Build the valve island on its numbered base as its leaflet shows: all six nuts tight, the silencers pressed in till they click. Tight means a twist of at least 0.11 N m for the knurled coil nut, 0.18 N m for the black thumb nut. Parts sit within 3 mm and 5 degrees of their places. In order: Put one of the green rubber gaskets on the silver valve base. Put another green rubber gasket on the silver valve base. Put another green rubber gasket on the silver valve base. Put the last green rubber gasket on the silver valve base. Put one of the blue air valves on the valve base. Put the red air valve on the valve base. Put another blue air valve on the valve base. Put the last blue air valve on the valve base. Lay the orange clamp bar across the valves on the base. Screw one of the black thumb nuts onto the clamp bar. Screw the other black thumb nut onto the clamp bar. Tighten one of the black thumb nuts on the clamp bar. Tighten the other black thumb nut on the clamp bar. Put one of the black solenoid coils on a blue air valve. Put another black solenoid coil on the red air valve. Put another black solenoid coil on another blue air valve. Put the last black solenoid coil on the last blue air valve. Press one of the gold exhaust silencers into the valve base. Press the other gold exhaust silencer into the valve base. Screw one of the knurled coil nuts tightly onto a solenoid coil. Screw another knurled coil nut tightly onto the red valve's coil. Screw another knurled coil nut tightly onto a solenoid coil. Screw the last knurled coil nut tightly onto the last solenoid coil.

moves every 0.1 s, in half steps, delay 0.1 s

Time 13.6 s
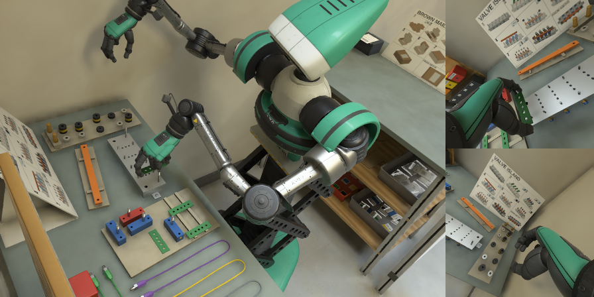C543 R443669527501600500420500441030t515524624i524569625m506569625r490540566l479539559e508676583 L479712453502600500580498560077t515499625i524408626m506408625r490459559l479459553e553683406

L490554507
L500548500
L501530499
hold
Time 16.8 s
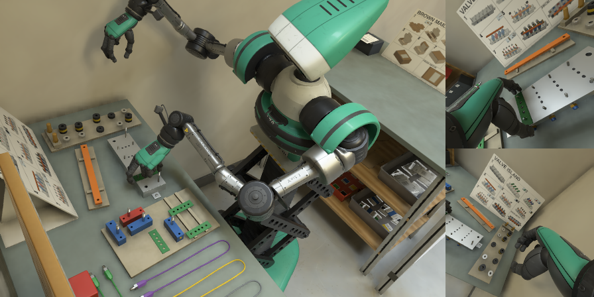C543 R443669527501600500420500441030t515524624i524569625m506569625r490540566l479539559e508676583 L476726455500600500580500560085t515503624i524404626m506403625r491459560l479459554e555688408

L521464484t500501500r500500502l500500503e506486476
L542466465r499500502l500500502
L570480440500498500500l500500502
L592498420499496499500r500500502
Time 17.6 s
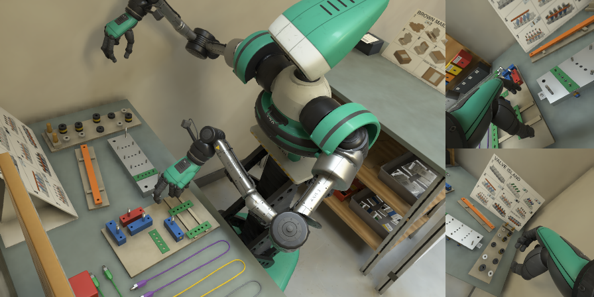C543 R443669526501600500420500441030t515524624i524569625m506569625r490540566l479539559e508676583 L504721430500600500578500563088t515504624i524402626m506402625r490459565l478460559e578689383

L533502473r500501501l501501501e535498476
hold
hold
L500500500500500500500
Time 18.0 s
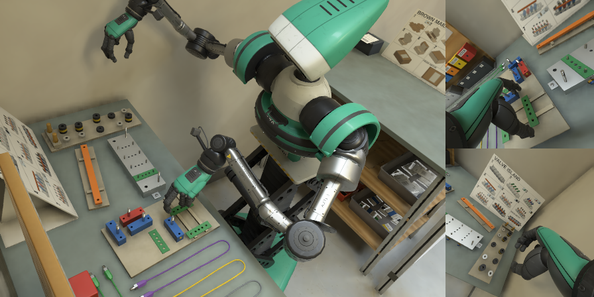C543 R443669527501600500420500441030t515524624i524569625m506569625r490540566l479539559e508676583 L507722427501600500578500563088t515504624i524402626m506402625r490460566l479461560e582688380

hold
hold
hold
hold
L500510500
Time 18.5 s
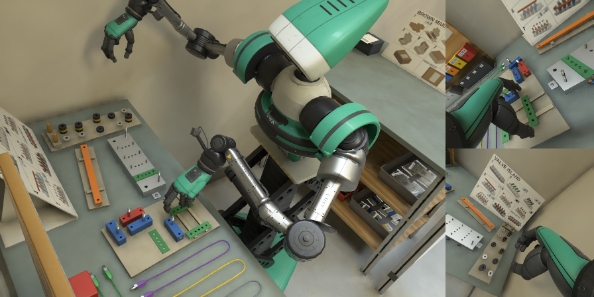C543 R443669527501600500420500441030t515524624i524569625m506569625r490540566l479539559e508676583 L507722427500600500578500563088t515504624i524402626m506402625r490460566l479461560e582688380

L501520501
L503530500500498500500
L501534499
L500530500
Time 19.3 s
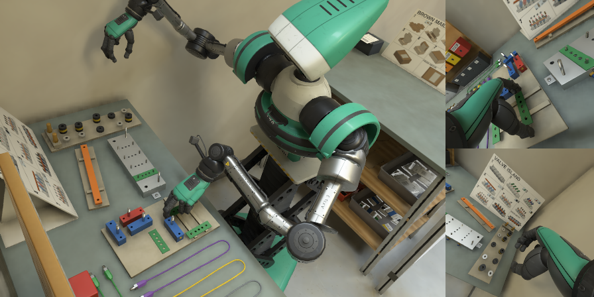C543 R443669527501600500420500441030t515524624i524569625m506569625r490540566l479539559e508676583 L507730427501600500577500564088t515504624i524402626m506402625r490460566l479461560e585691381

hold
Lt500495500i500503500m500505500
hold
Lt500495500i500503500m500505500
Lt500495500i500503500m500505500
Lt500499500m501500500
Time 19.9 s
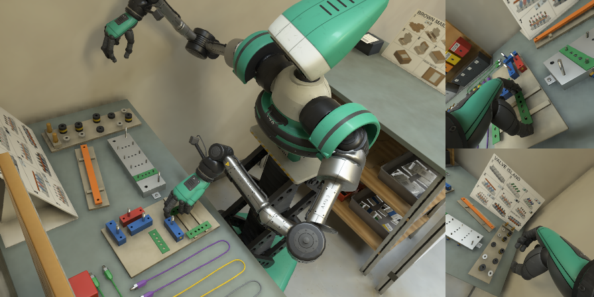C543 R443669527501600500420500441030t515524624i524569625m506569625r490540566l479539559e508676583 L507730427500600500577500564078t515499624i524406626m506407625r490460566l479461560e585691381

Li500503500
Lt500496501i500499500m500501500
Lt500492501i499500500m500504500r500500498l500500498
Lr500500497
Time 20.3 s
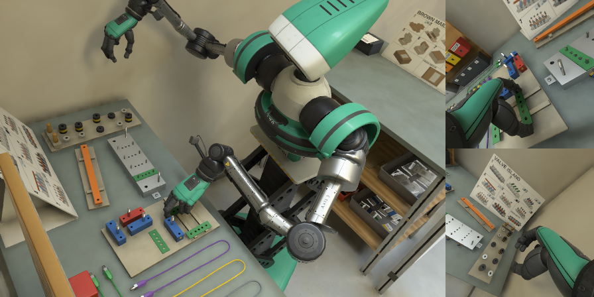C543 R443669527501600500420500441030t515524624i524569625m506569625r490540566l479539559e508676583 L507730427500600500577500564078t515499625i524406626m507406625r490460566l479461560e585691381

Lt500494500i500502500r500500497l501500497
Lr500500497
L500494500r500500497l501499498
L500486500l500499498
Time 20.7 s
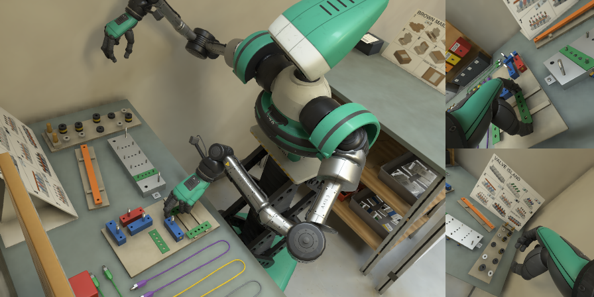C543 R443669527501600500420500441030t515524624i524569625m506569625r490540566l479539559e508676583 L507730427500600500577500564077t515498624i524406626m507406625r490460562l479461556e584691381

L500468500
L501450501r500499498l500499498
L498440504e480476496
L493436507
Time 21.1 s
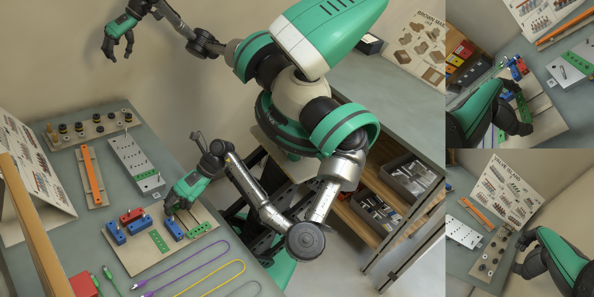C543 R443669527501600500420500441030t515524624i524569625m506569625r490540566l479539559e508676583 L507723427500600500577500563077t515498624i524406626m507406625r490459560l479459554e582689380

L476446521
L454464544501502499500
L430482566
L413496580500504500500
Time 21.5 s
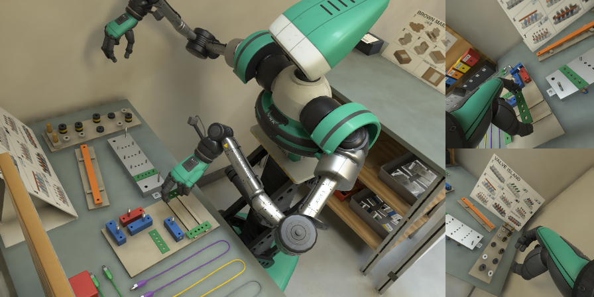C543 R443669526501600500420500441030t515524624i524569625m506569625r490540566l479539559e508676583 L501713434501600501578499563077t515498624i524406626m507406625r490459559l479459553e570686387

L406502590499504501500e405470574
L403504592499504501500e411458577
L406504587e423464585
L413510583501504501500e438476590
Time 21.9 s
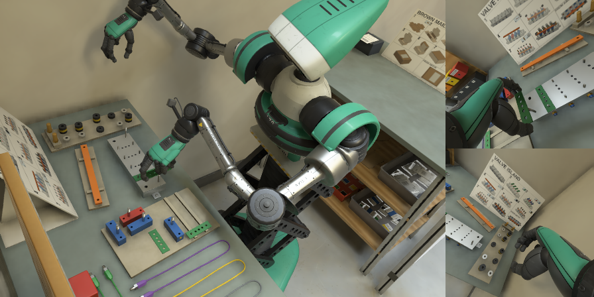C543 R443669527501600500420500441030t515524624i524569625m506569625r490540566l479539559e508676583 L482713452501600499579499561077t515498624i524406626m507406625r490459559l479459553e552680404

L431522567e455474570
L455536543e474476542
L476542519e488486519
L491534505e496492504
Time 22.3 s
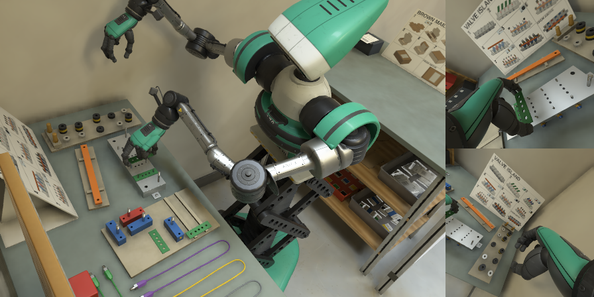C543 R443669527501600500420500441030t515524624i524569625m506569625r490540566l479539559e508676583 L469720464501600500580499560077t515498624i524406626m507406625r490459559l479459553e546676415

L499522501e500498497
L500510500e500498497
hold
hold
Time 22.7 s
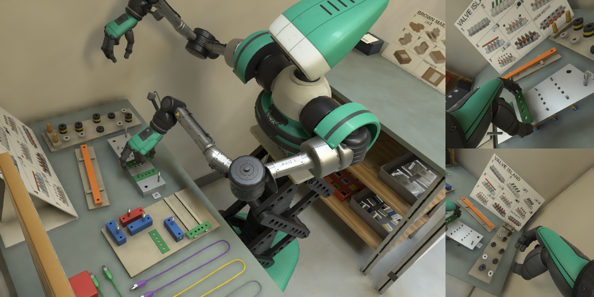C543 R443669527501600500420500441030t515524624i524569625m506569625r490540566l479539559e508676583 L469723464501600500580499560077t515498624i524406626m507406625r490459559l479459553e546675415

hold
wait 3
L501500499500502500500
hold
L503506500
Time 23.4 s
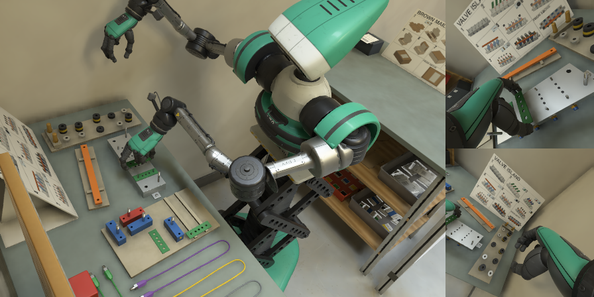C543 R443669527501600500420500441030t515524624i524569625m506569625r490540566l479539559e508676583 L469723464501600500580500559077t515498624i524406626m507406625r490459559l479459553e546675414

L503512500
L503516500
L500518500
L500516500
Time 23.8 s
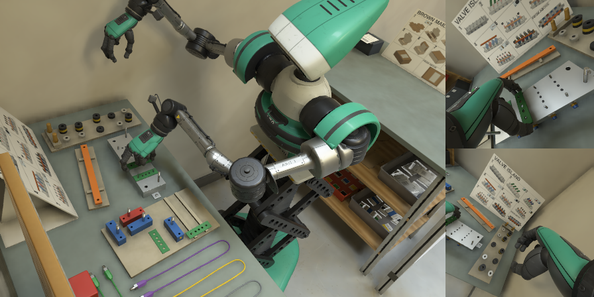C543 R443669527501600500420500441030t515524624i524569625m506569625r490540566l479539559e508676583 L470727464501600500580499559077t515498624i524406626m507406625r490459559l479459553e546677414

L500510500
hold
hold
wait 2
Lt499495501i500502501r500499500
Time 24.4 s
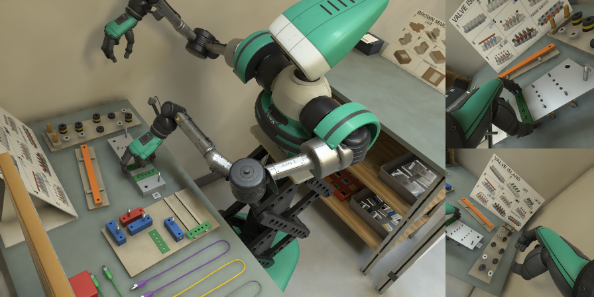C543 R443669527501600500420500441030t515524624i524569625m506569625r490540566l479539559e508676583 L470727464501600500580499559077t515498624i524406626m507406625r490459559l479459553e547677415

hold
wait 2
Lt500496500m500503500
Lt500499500i500501500m500501500
Lt500501500i500499500m500499500
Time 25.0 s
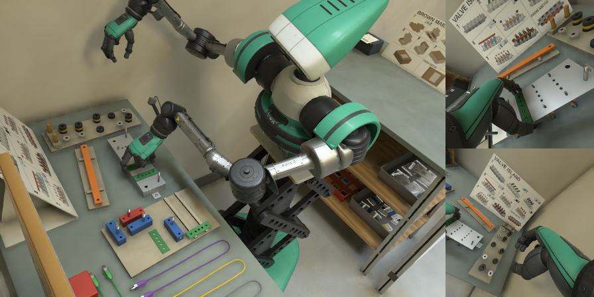C543 R443669527501600500420500441030t515524624i524569625m506569625r490540566l479539559e508676583 L469727464501600500580500559078t515499625i524406626m507406625r490458559l479459553e547677415

Lt500501500i500498500m500498500
Lt500502500i500497500m500498500
L500496500i500499500m500498500
L500490500t500502500i500501500m500498500
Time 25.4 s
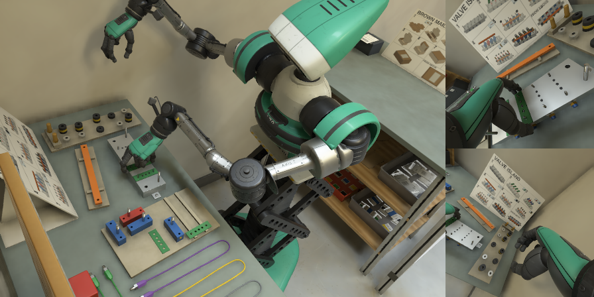C543 R443669527501600500420500441030t515524624i524569625m506569625r490540566l479539559e508676583 L470727464501600500580499559082t515501625i524403626m507404625r490458559l479459553e547677415

L500484500t500502500i500501500m500498500r500500502l500501502
Lt500502500i500499500
Lt500502500i500498499
Lr500500502l500500502
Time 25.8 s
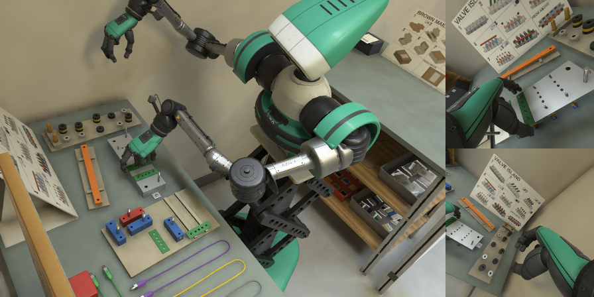C543 R443669527501600500420500441030t515524624i524569625m506569625r490540566l479539559e508676583 L469725464501600500580500559086t515504625i524403626m507402625r490458561l478460555e546677414

hold
L500496500t500498500i500502500m500502500r500501505l500501504
L500488500t500492500i500508500m500508500
L500476500t500489500i500512500m500512500
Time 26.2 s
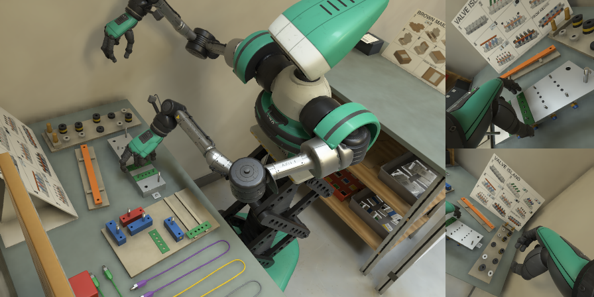C543 R443669527501600500420500441030t515524624i524569625m506569625r490540566l479539559e508676583 L469724464501600500580500559081t515501625i524406625m507405625r490459565l478461559e546676414

L501458501500502500500t500490500i500512500m500512500e492464491
L501442499t500490500i500512500m500512500e489446488
L503434492t500490500i500512500m500512500e492436483
L508440479500498500500t500491500i500512500m500512500e500448476
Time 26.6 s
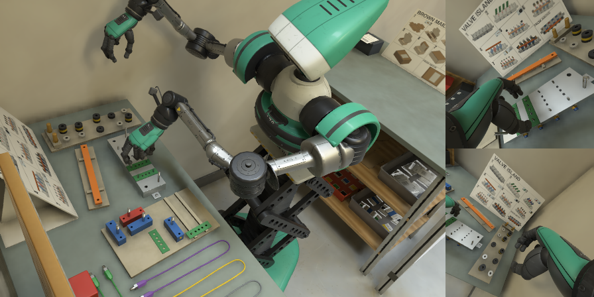C543 R443669527501600500420500441030t515524624i524569625m506569625r490540566l479539559e508676583 L470714464500600500581500559052t515488625i524422625m507421626r490459566l478461560e545667412

L521458449500496500500t500491500i500512500m500513500e517468450
L534480415t500490500i500512500m500513500e535490425
L542498388500496500500t500489500i500506500m500506500e555502408
L547508375501494499500t500488500i500505500m500505500e568506405
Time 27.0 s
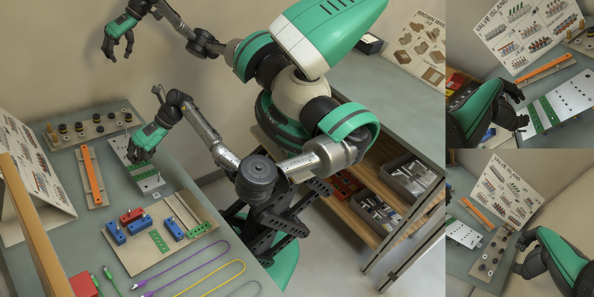C543 R443669527501600499420500441030t515524624i524569625m506569625r490540566l479539559e508676583 L476709445500600500579500561024t515475625i524436626m507436626r490459566l478461560e551663398

L550510372500494497500t500496499i499504499m499504499r500500499e577506409
L550510372499494499500t501487496i498510498m499510497r500500497l501500498
L550508372499494499500t500499500i500501500m500501500r499500500l501500500
L550512372500492500500t501490497i500503499m500503498r500500499l500500499
